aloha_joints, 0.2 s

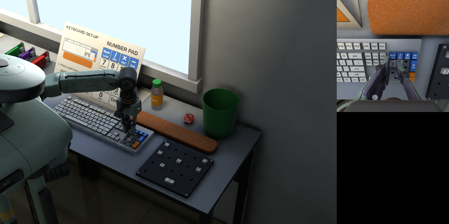R joints -68 93 83 116 -96 -95 -59, 656 75 848, 0 0 -100, 18 -98 0, 15. Torso joints 616. Base. Camera -333 -977 2169, 57 50 -65, 66 -75 1
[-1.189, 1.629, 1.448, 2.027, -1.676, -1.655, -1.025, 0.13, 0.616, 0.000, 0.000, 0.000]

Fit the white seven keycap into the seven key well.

[-1.188, 1.622, 1.457, 2.026, -1.667, -1.651, -1.024, 0.09, 0.616, 0.000, 0.000, 0.000]
